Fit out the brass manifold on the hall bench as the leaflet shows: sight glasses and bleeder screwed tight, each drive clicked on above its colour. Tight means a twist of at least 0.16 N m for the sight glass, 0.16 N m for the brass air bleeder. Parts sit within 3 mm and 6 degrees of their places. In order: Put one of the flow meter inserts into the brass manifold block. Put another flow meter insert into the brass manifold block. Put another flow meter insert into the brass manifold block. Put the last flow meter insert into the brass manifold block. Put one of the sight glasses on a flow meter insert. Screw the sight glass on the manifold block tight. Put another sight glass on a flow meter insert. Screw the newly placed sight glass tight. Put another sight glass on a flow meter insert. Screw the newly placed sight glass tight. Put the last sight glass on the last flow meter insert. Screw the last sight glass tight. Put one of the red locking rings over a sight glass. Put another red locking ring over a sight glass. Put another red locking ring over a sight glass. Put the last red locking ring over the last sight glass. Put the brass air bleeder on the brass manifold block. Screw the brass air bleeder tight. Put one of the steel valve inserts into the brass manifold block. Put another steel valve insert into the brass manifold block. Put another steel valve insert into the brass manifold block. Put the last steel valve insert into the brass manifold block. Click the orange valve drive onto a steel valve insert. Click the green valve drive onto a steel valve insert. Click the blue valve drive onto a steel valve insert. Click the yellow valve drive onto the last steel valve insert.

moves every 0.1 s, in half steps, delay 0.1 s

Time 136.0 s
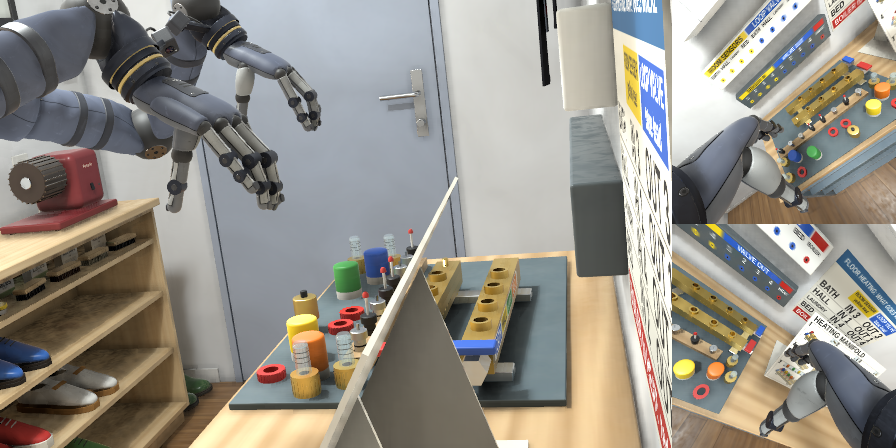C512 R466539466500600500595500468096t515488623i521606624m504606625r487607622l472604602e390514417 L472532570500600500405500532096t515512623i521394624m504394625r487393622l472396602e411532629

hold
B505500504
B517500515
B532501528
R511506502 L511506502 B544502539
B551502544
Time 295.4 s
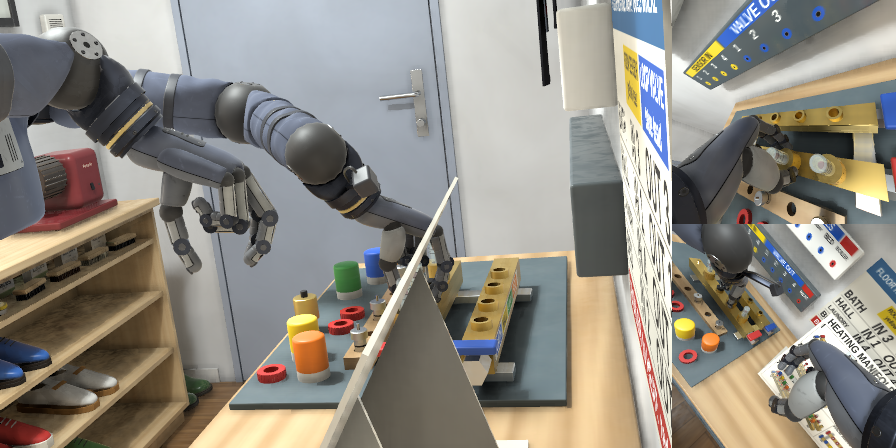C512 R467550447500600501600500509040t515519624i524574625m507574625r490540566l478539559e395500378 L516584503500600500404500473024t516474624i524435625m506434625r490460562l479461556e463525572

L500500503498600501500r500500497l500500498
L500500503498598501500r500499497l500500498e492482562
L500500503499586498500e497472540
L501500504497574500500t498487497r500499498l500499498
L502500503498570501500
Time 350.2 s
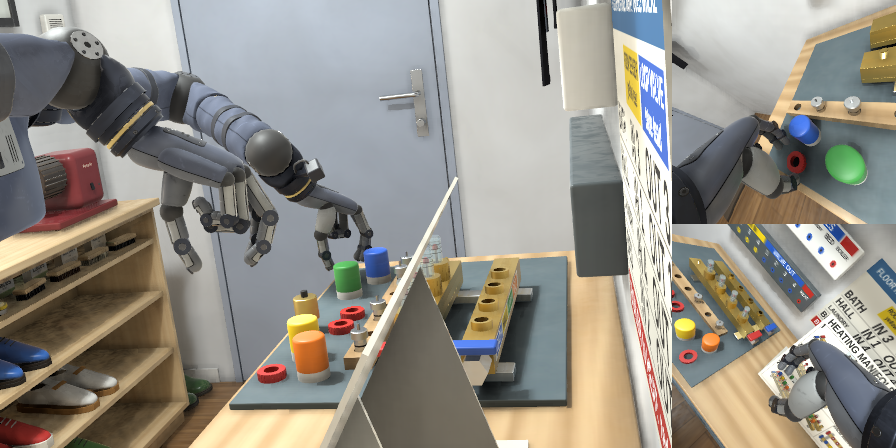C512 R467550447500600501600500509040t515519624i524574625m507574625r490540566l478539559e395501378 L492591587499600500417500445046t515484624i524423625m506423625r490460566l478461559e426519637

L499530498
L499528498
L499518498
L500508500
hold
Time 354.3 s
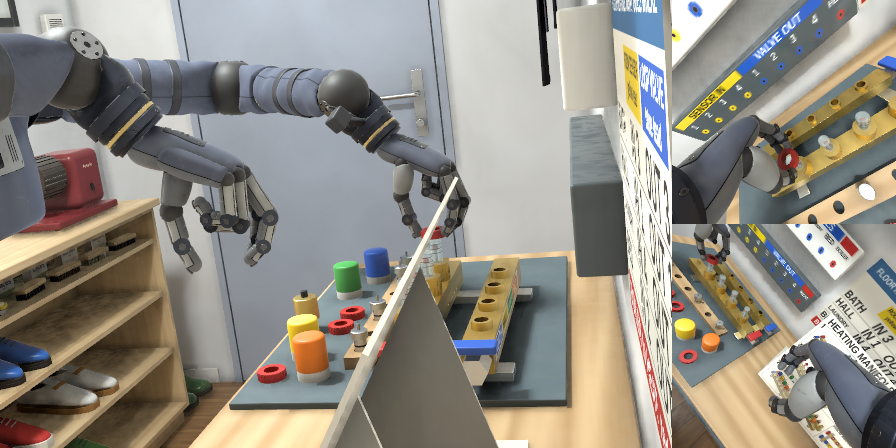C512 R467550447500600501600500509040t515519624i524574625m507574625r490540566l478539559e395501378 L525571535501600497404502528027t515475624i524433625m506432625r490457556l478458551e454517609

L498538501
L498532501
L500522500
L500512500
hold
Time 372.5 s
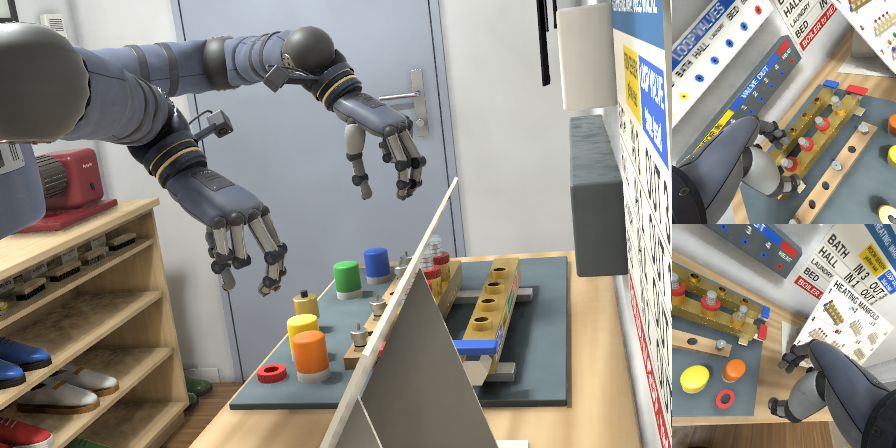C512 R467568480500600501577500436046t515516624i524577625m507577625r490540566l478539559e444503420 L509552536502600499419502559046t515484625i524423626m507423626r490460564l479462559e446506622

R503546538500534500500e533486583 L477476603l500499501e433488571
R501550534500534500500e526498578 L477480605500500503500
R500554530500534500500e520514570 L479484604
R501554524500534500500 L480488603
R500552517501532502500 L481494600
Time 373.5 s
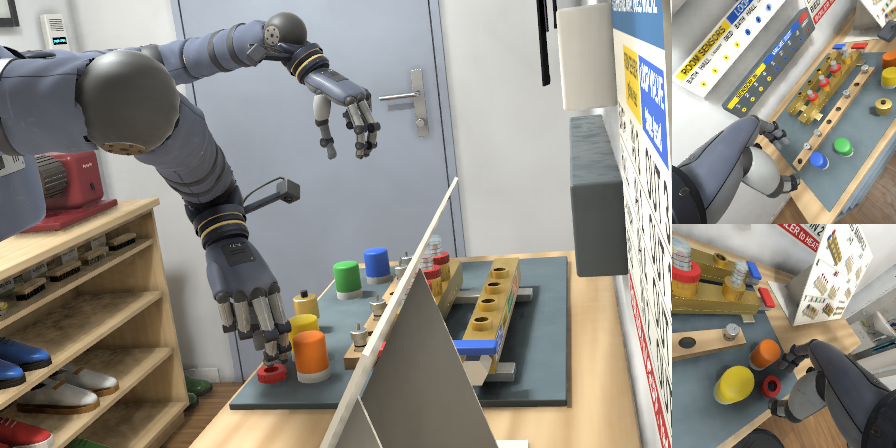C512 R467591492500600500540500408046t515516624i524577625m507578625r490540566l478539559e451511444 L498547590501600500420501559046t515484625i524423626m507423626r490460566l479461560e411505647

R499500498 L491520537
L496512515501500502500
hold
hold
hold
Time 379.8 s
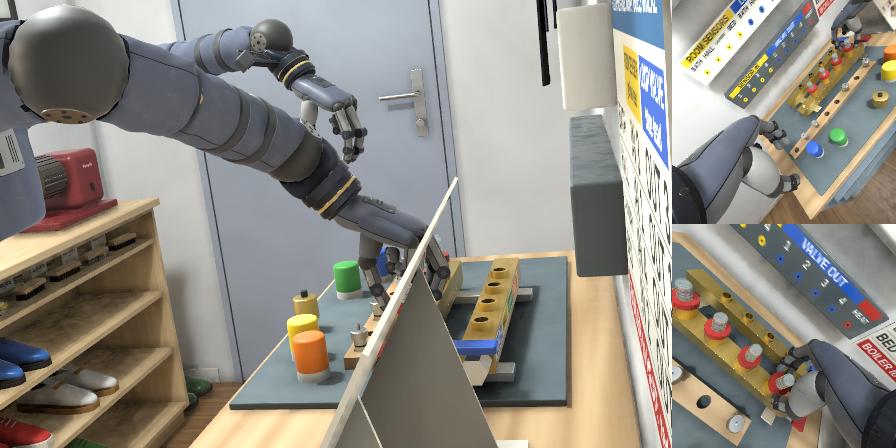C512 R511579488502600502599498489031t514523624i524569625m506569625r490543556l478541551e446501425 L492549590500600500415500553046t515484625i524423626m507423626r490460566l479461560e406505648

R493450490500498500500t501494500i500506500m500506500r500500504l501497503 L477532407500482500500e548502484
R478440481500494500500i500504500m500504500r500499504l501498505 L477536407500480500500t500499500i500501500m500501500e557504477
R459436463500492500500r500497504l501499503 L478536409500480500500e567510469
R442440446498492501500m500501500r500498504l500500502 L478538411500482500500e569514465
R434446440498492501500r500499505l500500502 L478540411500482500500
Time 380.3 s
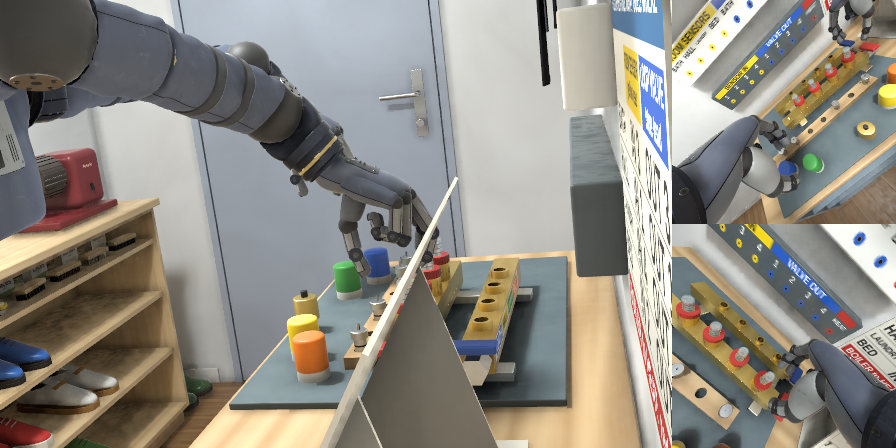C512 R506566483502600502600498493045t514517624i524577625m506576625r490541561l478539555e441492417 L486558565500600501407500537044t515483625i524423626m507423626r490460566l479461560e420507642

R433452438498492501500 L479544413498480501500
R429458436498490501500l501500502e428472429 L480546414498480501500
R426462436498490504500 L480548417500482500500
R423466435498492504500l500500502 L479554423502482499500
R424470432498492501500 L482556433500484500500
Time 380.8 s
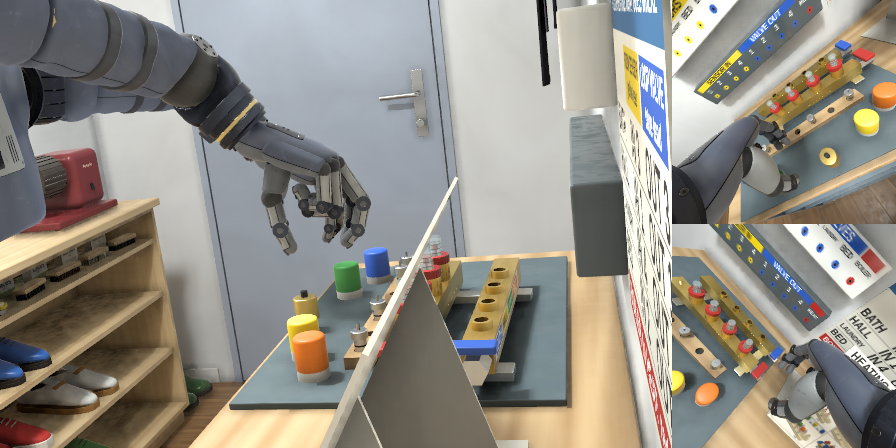C512 R487552466502600501600498501046t515516624i524577625m506577625r490540566l479539558e423484397 L481570541500600500402500520044t515483625i524424626m507424626r490460566l479461560e441515626

R425478431498490501500l500500501 L489548458500490500500
R430490438500492503500 L495534484499494498500
R449504456500494503500 L499518498
R472514476 L498506501500500500500
R490514490498498501500
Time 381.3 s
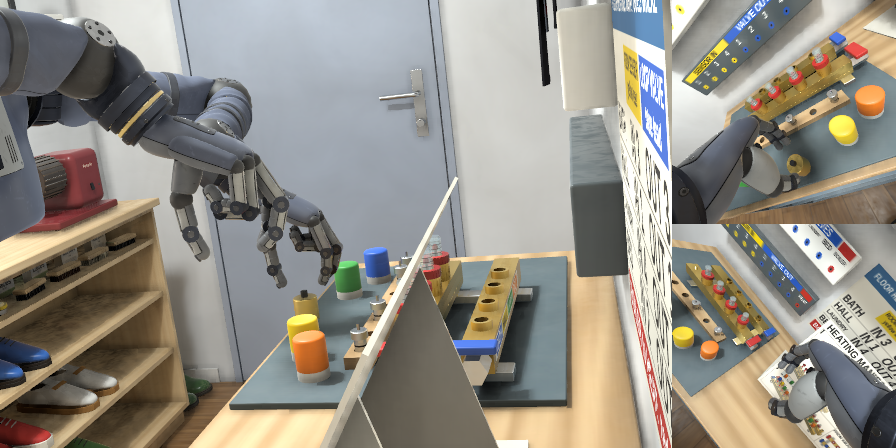C512 R468548449501600501600499508046t515516624i524577625m506577625r490540566l479539559e398489381 L478581531500600500401500511044t515483625i524424626m507424626r490460566l479461560e448524615

hold
hold
hold
hold
L500518503e498502501
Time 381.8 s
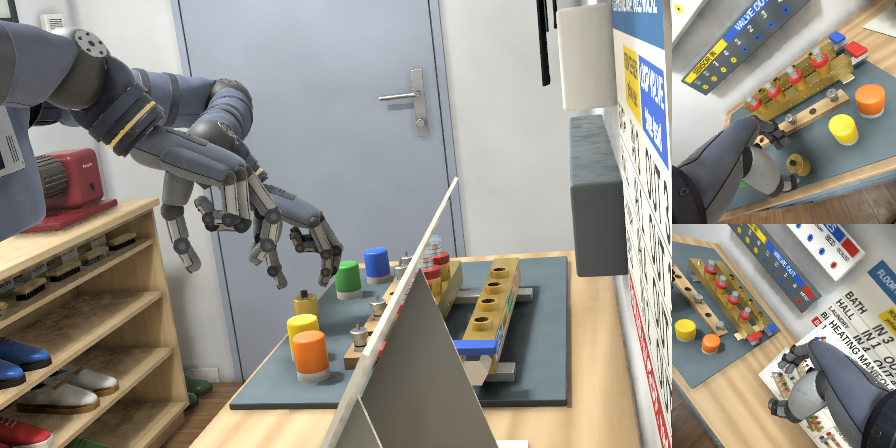C512 R467550448501600500600499509046t515516624i524577625m506577625r490540566l479539559e396490380 L478581531500600500401500511044t515483625i524424626m507424626r490460566l479461560e448524615

L500538503e497510500
R500500500 L498544504
L498538501
L498524501
L499510498
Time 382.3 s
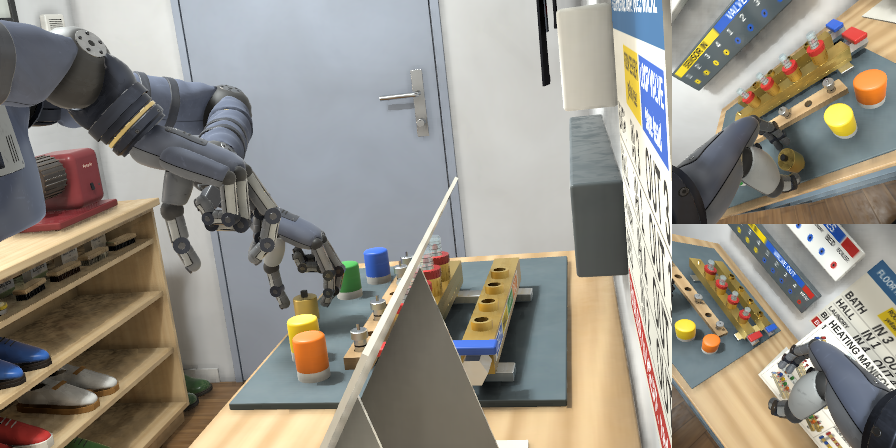C512 R467550448501600500600499509046t515516624i524577625m506577625r490540566l479539559e396490380 L478590532500600500401500511044t515483625i524424626m507424626r490460566l479461560e448527615

L500504500
hold
hold
Lt500495500i500505500m500505500
Lt500487500i500513500m500512500
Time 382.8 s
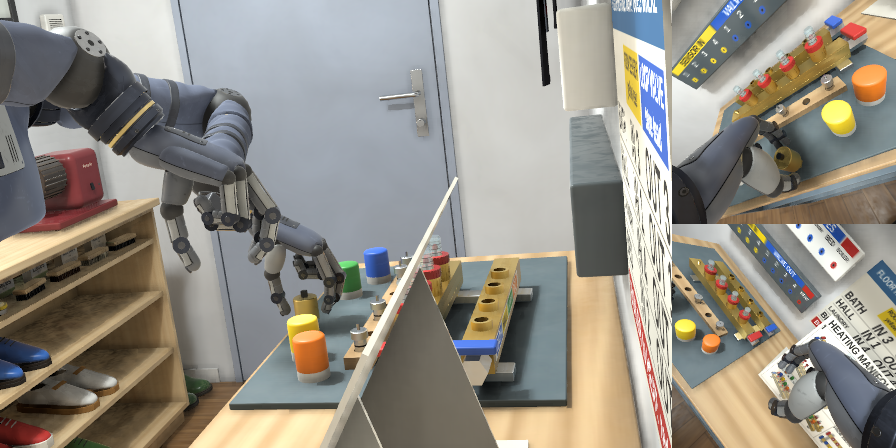C512 R467550448501600500600499509046t515516624i524577625m506577625r490540566l479539559e396490380 L478591532500600500401500511044t515483625i524424626m507424626r490460566l479461560e447528615

Li500513500m500513500
Lt500497499i499503499m500502499
Lt500492497i499503498m500502498r500500498l500500498
Lt501484495i499505498m499505497r500500497
Lt501483495i499507498m499507497r500500497l501500497
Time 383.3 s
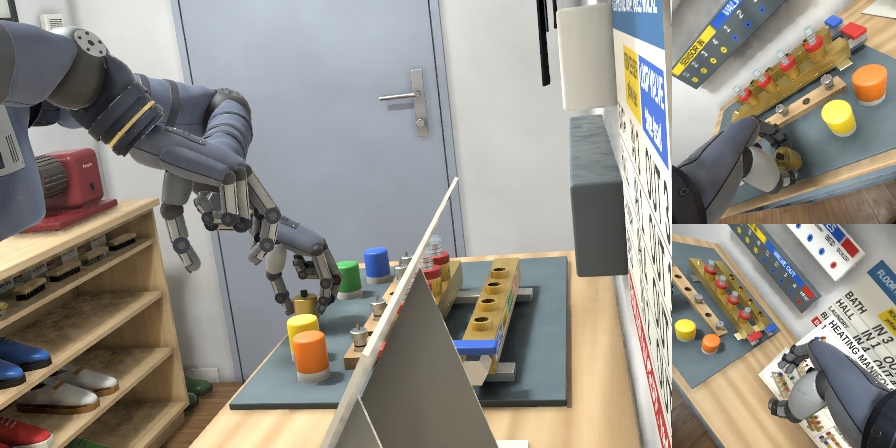C512 R467550448501600500600499509046t515516624i524577625m506577625r490540566l479539559e396490380 L478591532500600500401500511028t515475624i524432625m507432625r490460565l479461559e447528615

L499496498t502484496i499509498m500508497r500500497
L500492500m500509497r500500497l501499497
L501482502500496500500r500500497
L506472505500488500500t501484496r500500497l500500498
L524462512500478500500m500508498r500499497l500500498
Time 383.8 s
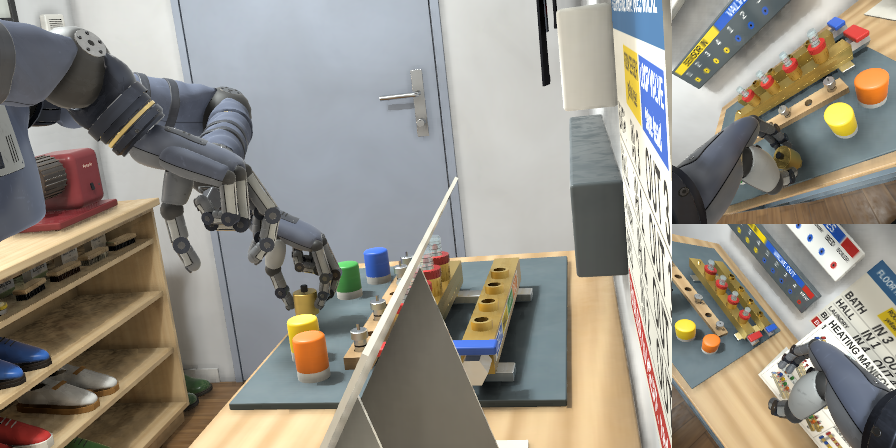C512 R467550448501600500600499509046t515516624i524577625m506577625r490540566l479539559e396490380 L478589532500600500400500509026t515474624i524433625m506432625r490460560l479460555e447528615

L544456519500470500500
L557456522500464500500r500499498l500499498e516476488
L563462523500462500500e516480485
L565466523500464500500e516484481
L567468525500464500500r500499499l500499499e516484481
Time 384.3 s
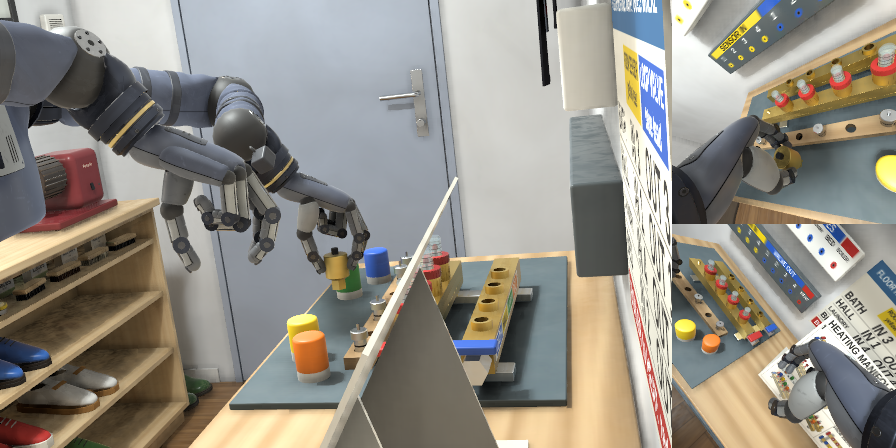C512 R467550448501600500600499509046t515516624i524577625m506577625r490540566l479539559e396490380 L492578537500600500402500478026t515474624i524433625m507432625r490459557l478459552e451523612

L568470526502462499500
L568472524502462499500
L571478524500464500500m499508497r499498499
L573484523500464500500
L574488524502462499500
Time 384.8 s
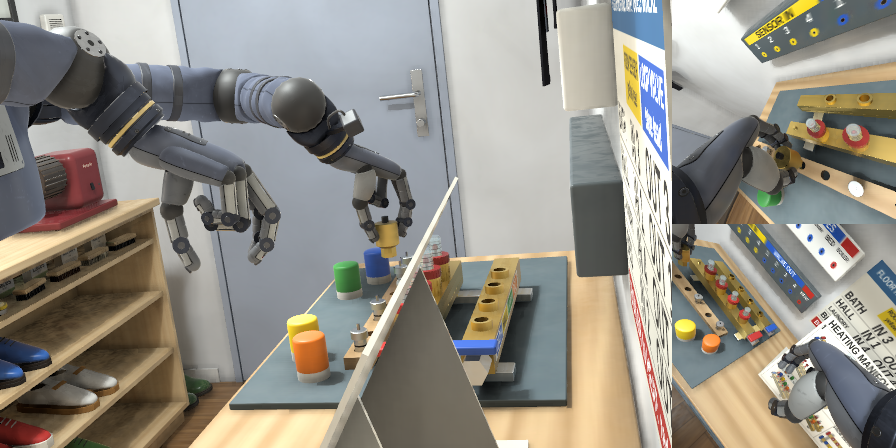C512 R467550448501600500600499509046t515516624i524577625m506577625r490540566l479539559e396490380 L513571545499600500418499442026t515474624i524433625m506432625r490457556l478458551e456520603

L572492526502464499500e520490457
L569500525500466497500e519492456
L560510522500468497500e516500455
L535520513500478500500
L511524504500490500500
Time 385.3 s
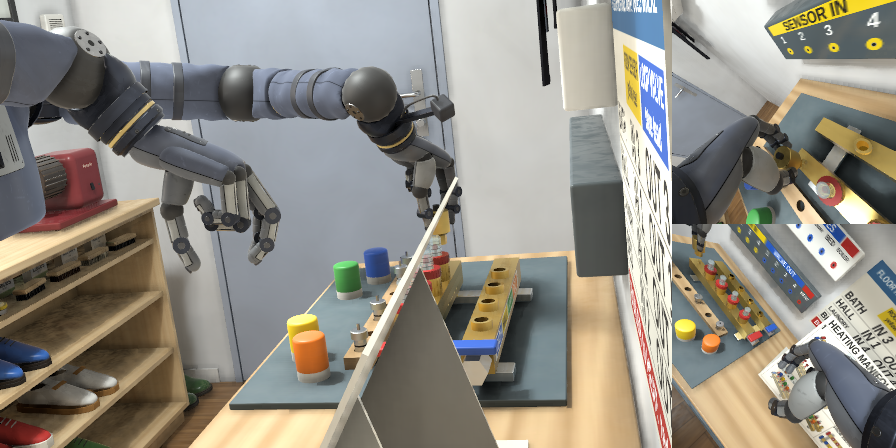C512 R467550448501600500600499509046t515516624i524577625m506577625r490540566l479539559e396490380 L529572551499600500438500421026t515474624i524433625m506433625r490457556l478458551e460519593

L500516503500496497500
hold
hold
L499500498
hold
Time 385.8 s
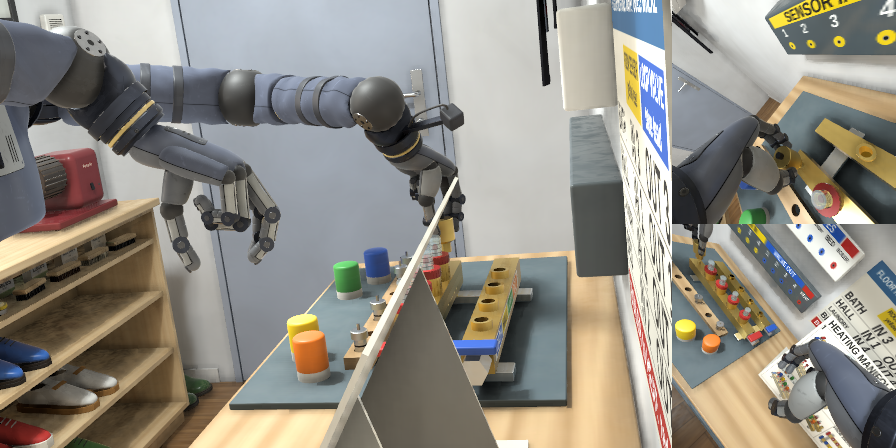C512 R467550448501600500600499509046t515516624i524577625m506577625r490540566l479539559e396490380 L530574551500600500441500419026t515474624i524433625m506433625r490457556l478458551e461521591

hold
hold
L500504497501500504500
L499510496502500509500
L499512498
L500512500
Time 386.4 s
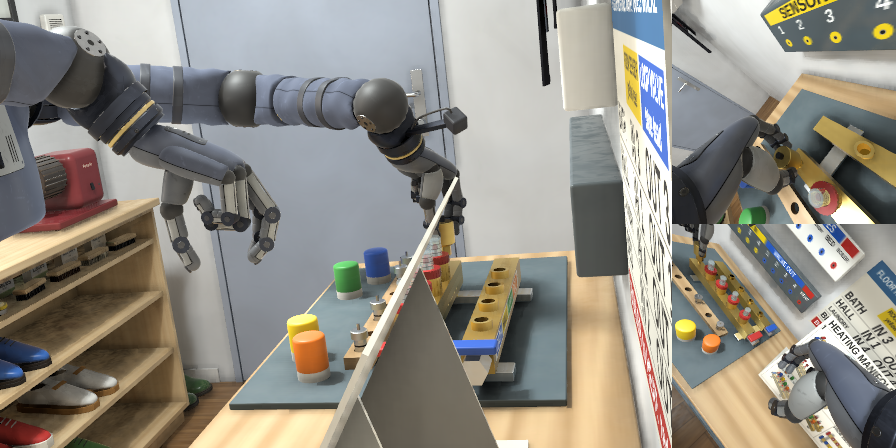C512 R467550448501600500600499509046t515516624i524577625m506577625r490540566l479539559e396490380 L529576550497600501441499419026t515474624i524433625m506433625r490457556l478458551e461521589

L498512501
L498514501500502500500
L500514503498512497500
L501512504498526494500
L502512506499558496500e480496563
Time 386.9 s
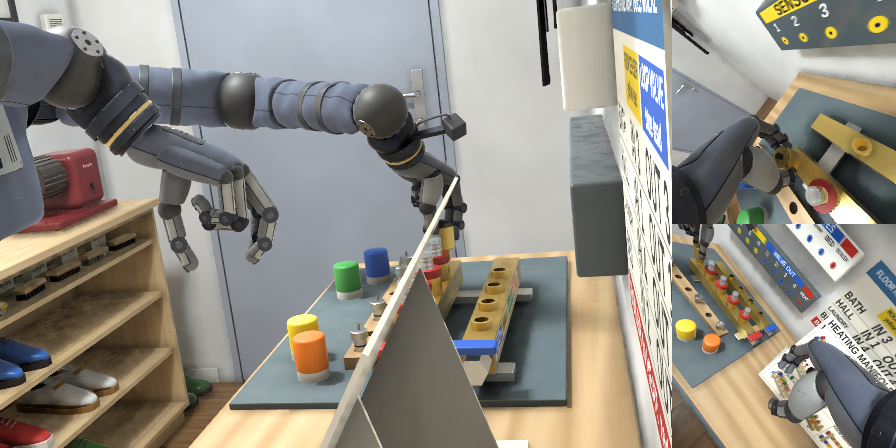C512 R466550448501600500600499509046t515516624i524577625m506577625r490540566l479539559e396490380 L529577550498600500438499422026t515474624i524433625m505433625r490457556l478458551e461522590

L501512504500588500500e468488584
L500506503498602501500e462490586
L498502501500604500500
L498502501499598498500
L498502501497590500500t499484496m501507498e477482543
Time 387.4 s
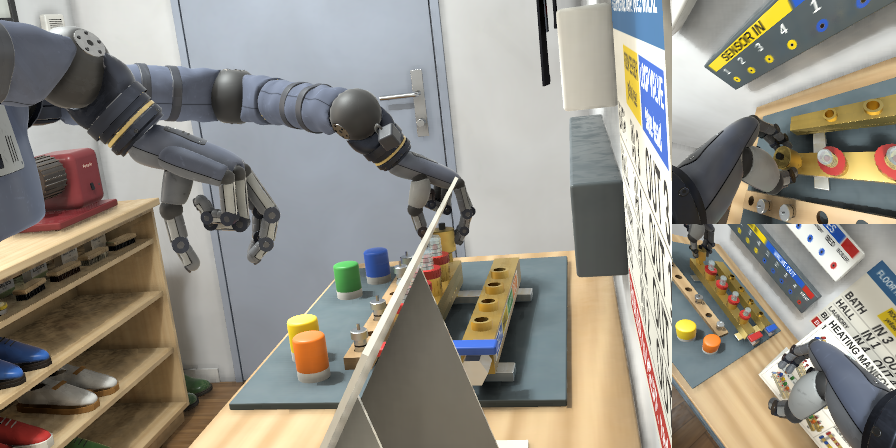C512 R467550448501600500600499509046t515516624i524577625m506577625r490540566l479539559e396490380 L530578551500600501401500488026t516474624i524433625m505433625r490457556l478458551e453520609

L498504501498582501500
L498502501500576500500
L498502501499572498500
L501502502499568498500
L501502502500568500500
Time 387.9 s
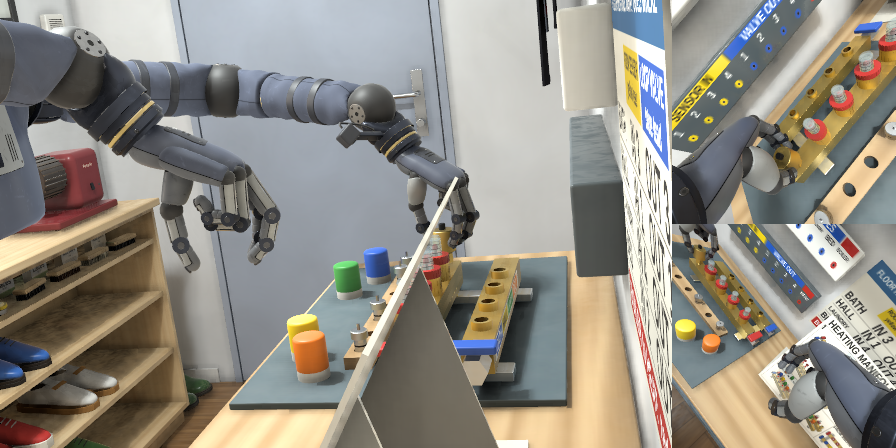C512 R467550448501600500600499509046t515516624i524577625m506577625r490540566l479539559e396490380 L530578551500600501420500561026t515474624i524433625m506433625r490457556l478458551e450518615

L501502502498570501500
L501502502498576501500
L501502502500586500500e533526425
L501502502500584500500
L501502502501570502500
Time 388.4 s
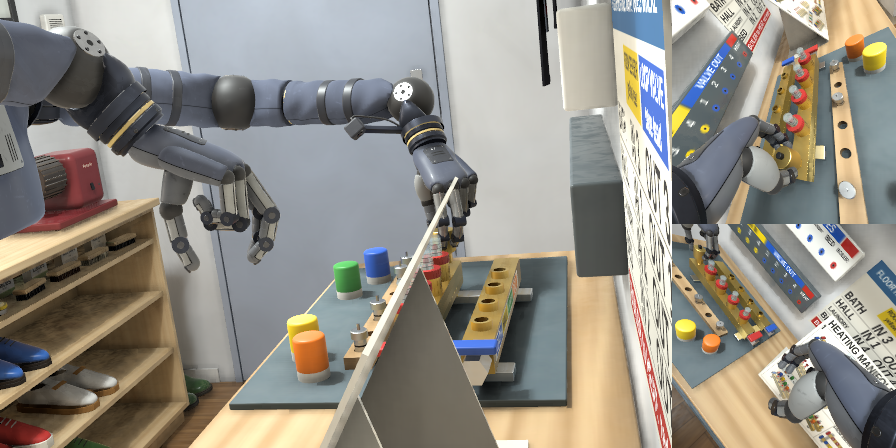C512 R467550448501600500600499509046t515516624i524577625m506577625r490540566l479539559e396490380 L530578551501600500480500598026t516474624i524433625m506433625r490457556l478458551e455524604

L500502500501548502500
L500500500500522500500
hold
hold
hold
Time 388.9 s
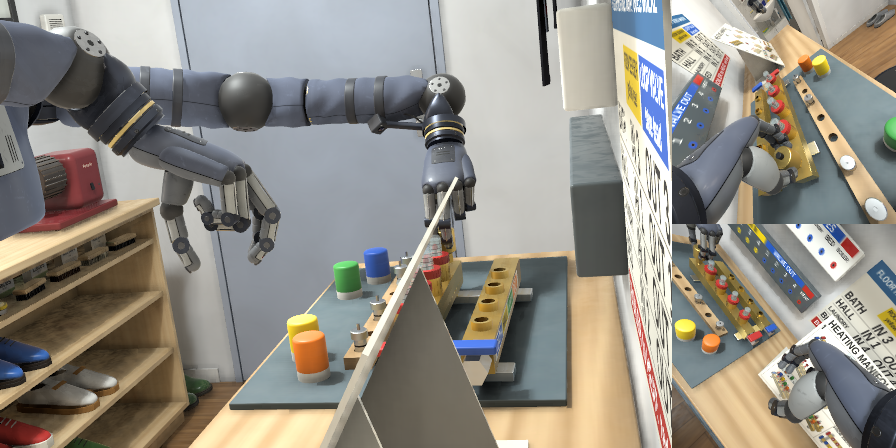C512 R467550448501600500600499509046t515516624i524577625m506577625r490540566l479539559e396490380 L530578551501600499516501599026t516474624i524433625m506433625r490457556l478458551e461522588

hold
L500500500501490502500t499491498i499505499m500504499
L501498502501474502500t500499500i500501500m500501500
L501496502500450500500t500501500i500498500m500499500
L500498503499426498500t501502500i500497500m500497500e456510601
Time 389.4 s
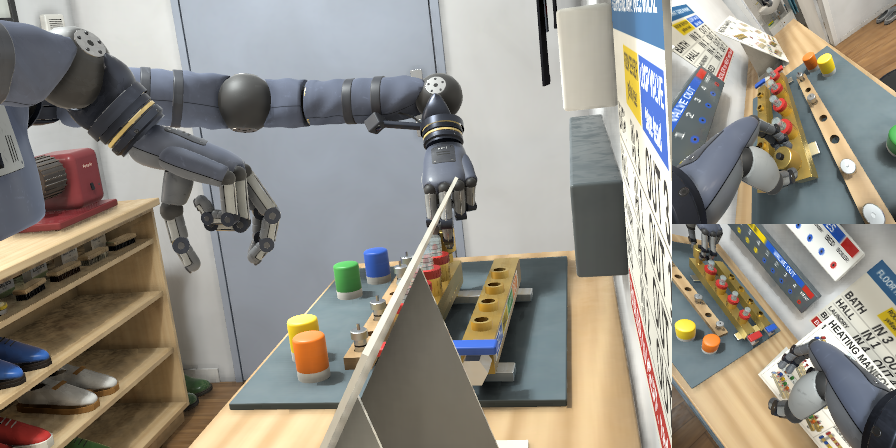C512 R467550448501600500600499509046t515516624i524577625m506577625r490540566l479539559e396490380 L530578551500600500507500600028t515475624i525433626m507432626r490457556l478458551e460523593

L498498501499418498500t501503500i500496500m500496500
L497498500500420500500t500504500i500495500m500496500r500501502l500501501
L499498498500422500500t500503500i499496500r500502504l501502503
L499498498499424498500i499498500r501503505l501502506
L499498498497426500500i499500500r500501506l500500504
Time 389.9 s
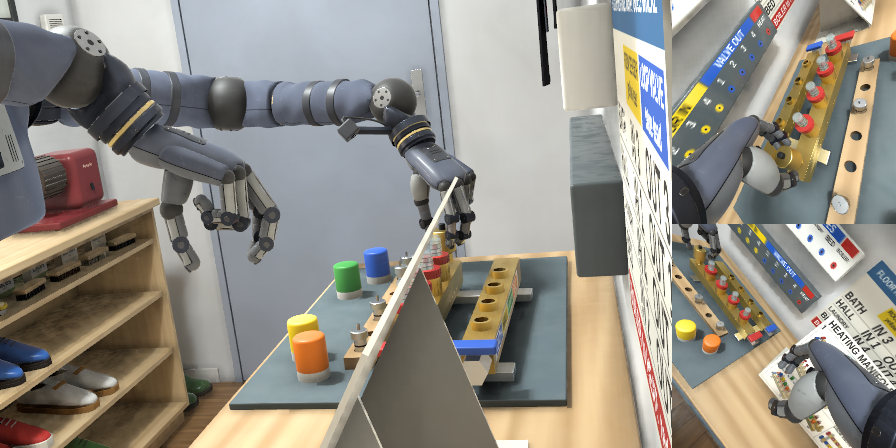C512 R467550448501600500600499509046t515516624i524577625m506577625r490540566l479539559e396490380 L530578551500600501439499579038t515480624i524426626m507427626r490458558l478459552e450523613

L500498500498426501500l500500502
L501498502500422500500r500499503l500500502
L502500499500420500500r500500502
L502500499500412500500r500500502
L499500498500404500500t499500500l501500501
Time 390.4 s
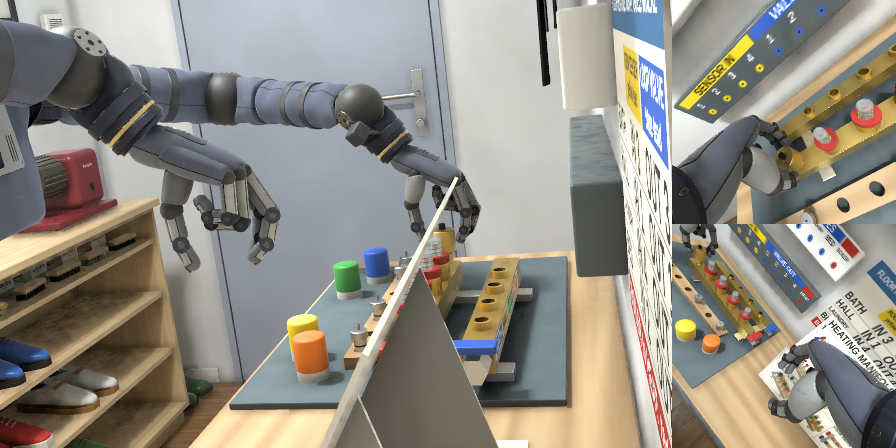C512 R467550448501600500600499509046t515516624i524577625m506577625r490540566l479539559e396490380 L530577551500600500402500519038t516480624i523426626m507427626r490459564l478460558e450521614

L500502500501400502500r500501501
L502502499501400502500e536506422
L499502498501402502500l500501501
L500500500503404500500t500496500i500505500m500505500
L497500500502420503500t500489500i500512500m500511500
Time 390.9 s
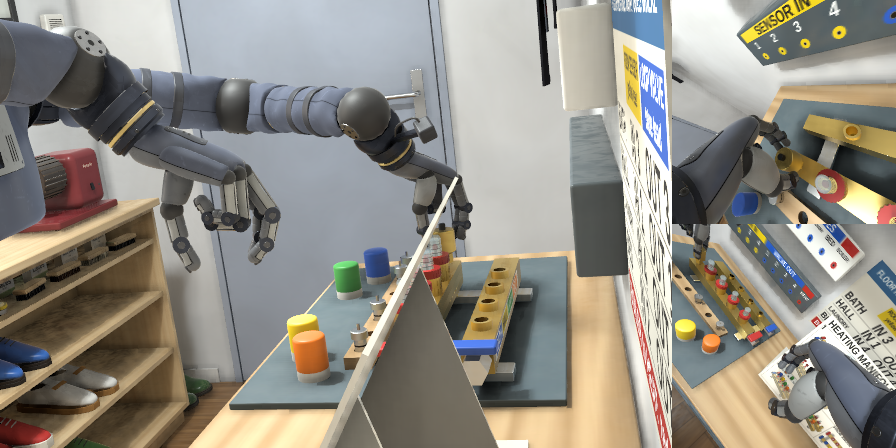C512 R467550448501600500600499509046t515516624i524577625m506577625r490540566l479539559e396490380 L530577551501600499426500433038t515480624i523426626m507427626r490460566l479461559e458525597

L497500500501444502500t501495499i500503499m500503499
L498500501501472502500t501491498i500503499m500503498r500499498l500499498
L498500501501498502500t502486496i499504498m499505497r500500497l501500497
L498500501501524502500m499506498r500500497l501499497
L500500503500548500500t502486497i499506499m500507498r500500497l501499497e490492550
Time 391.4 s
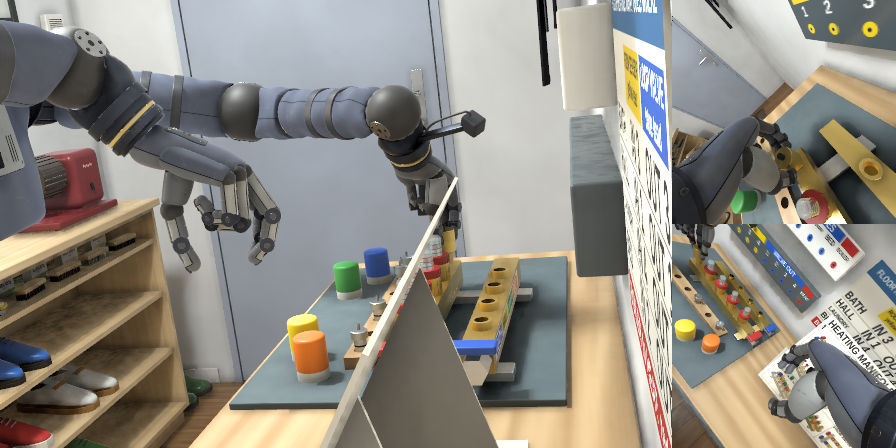C512 R467550448501600500600499509046t515516624i524577625m506577625r490540566l479539559e396490380 L530578551500600500460500408027t515475624i524432625m506432625r490460564l479461558e461526584

L500500503500574500500t501487497m500507498r500500497
L500500503500594500500t500487497r500500497l500500498
L500500503498602501500r500500497l500500498
L500500503498604501500e464488582
L500500503500602500500r500499497l500499498
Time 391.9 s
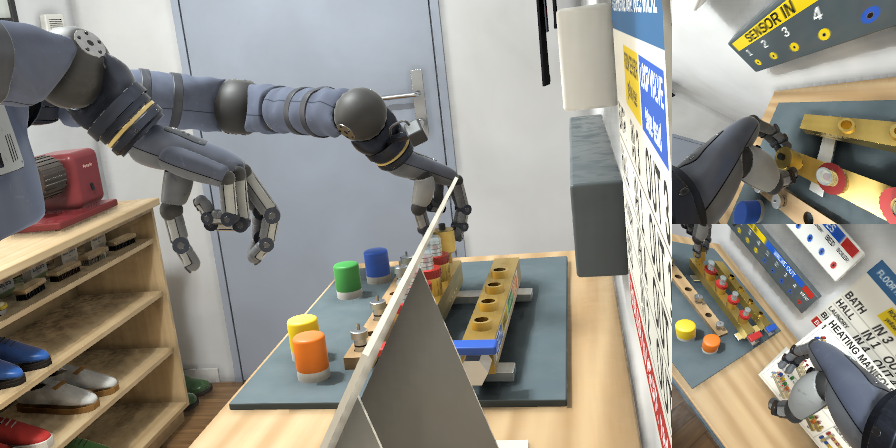C512 R467550448501600500600499509046t515516624i524577625m506577625r490540566l479539559e396490380 L530578551500600500406500467027t516475624i523433625m506433625r490460559l479460553e453524607

L498500501500598500500e471482555
L501500502497590500500e482478536
L501500502497580500500t498487497i499506498r500499499l500499499
L500500503497572500500
L501500502498570501500
